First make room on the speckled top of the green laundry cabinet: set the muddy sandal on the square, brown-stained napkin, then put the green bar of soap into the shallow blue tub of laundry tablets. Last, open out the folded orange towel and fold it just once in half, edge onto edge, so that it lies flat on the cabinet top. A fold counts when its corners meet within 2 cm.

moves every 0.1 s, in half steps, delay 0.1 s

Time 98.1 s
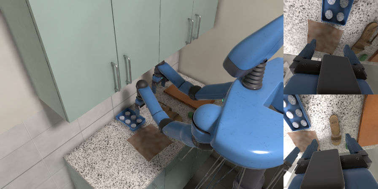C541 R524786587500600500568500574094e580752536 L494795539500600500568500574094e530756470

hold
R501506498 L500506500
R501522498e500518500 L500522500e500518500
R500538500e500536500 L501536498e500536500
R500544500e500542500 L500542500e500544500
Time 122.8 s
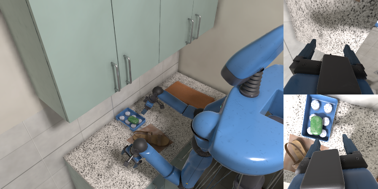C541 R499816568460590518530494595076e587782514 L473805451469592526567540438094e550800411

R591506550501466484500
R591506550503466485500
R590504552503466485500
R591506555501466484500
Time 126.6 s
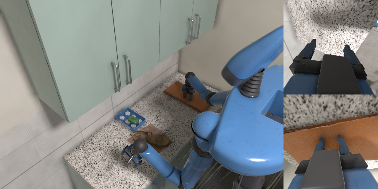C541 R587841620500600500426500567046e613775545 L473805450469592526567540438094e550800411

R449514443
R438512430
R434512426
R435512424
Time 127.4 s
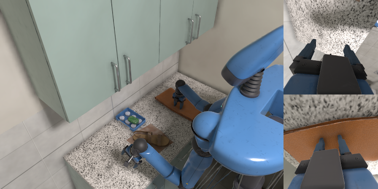C541 R563841595500600501426499568046e607785527 L473805450469592526567540438094e550800411

R434512426
R434512426
R434512426
R437512425
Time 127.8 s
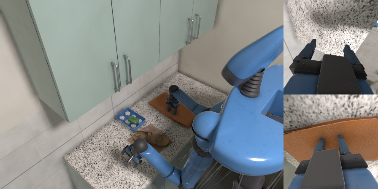C541 R549841579500600501426499568046e603787520 L473805451469592526567540438094e550800411

R437512425
R439508429
R459500446
R483486465
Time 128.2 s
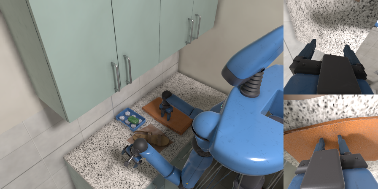C541 R536841564500600501426499568046e598788514 L473805451469592526567540438094e550800411

R508460467496500502500
R530440458495500504500
R547454440495500508500
R555480424495500516500
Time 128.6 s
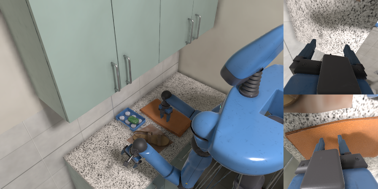C541 R536832556499600499426500568046e601790510 L473805451469592526567540438094e550800411

R558496416493500517500
R559500417493500514500
R554508425489500509500
R545516436488500504500
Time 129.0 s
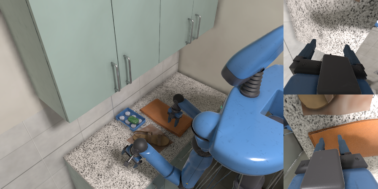C541 R549829539487599495427494568046e618798498 L473805451469592526567540438094e550800411

R528520461491500499500
R510520485493498496500
R502514497
R500508500
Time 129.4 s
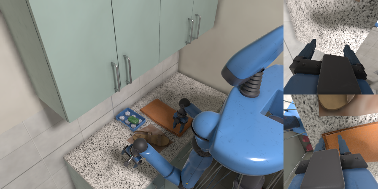C541 R555833529486598489427498568046e625800492 L473805451469592526567540438094e550800411

hold
hold
hold
hold
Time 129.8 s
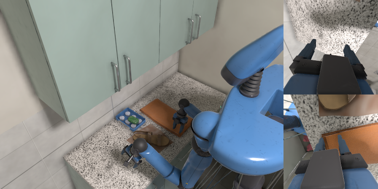C541 R555834530487598488426498568046e625800492 L473805451469592526567540438094e550800411

R503504502506500494500
R505508503511500491500
R507512504516500487500
R507516504518500483500
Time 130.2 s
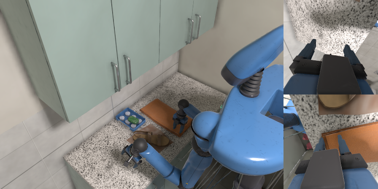C541 R556834530490599492426498568046e625800492 L473805451469592526567540438094e550800411

R505518503510500488500
R504520501502500494500
R503516499
R500512500
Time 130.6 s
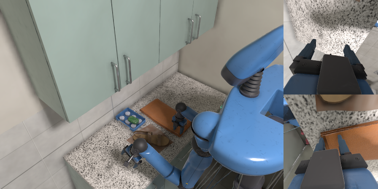C541 R557838530500600500426500567046e624800492 L473805451469592526567540438094e550800411

R500508500
hold
hold
R500502500500500500460
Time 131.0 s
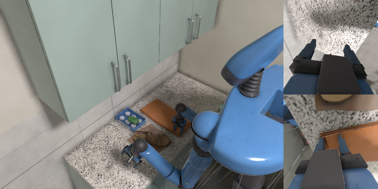C541 R557839530500600500426500567046e624800491 L473805451469592526567540438094e550800411

R500502500500500500460
R500502500500500500460
hold
R500502500500500500460
R500502500500500500490
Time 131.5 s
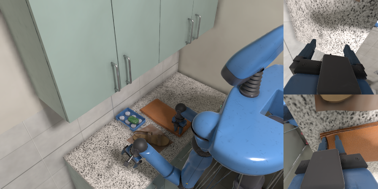C541 R557839531500600500426500567022e624800491 L473805451469592526567540438094e550800411

R500502500500500500493
R501502498500500500495
hold
hold
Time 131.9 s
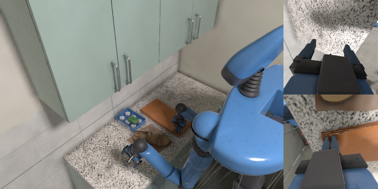C541 R557839530500600500426500567003e625800491 L473805451469592526567540438094e550800411

hold
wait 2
R502492501502500501540
R503480499503500502540
R502478497504500505540
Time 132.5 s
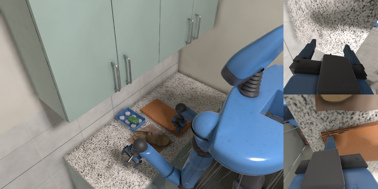C541 R557839531499600501426499567000e625800491 L473805451469592526567540438094e550800411

R502480497503500507540
R501486498501500506534
hold
hold
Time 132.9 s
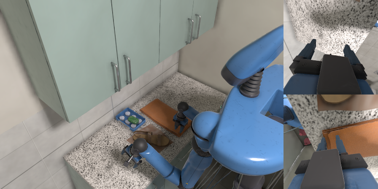C541 R558834530495600503426495567041e626800490 L473805451469592526567540438094e550800411

hold
R492516504497500493500
R487528508495500489500
R491528506
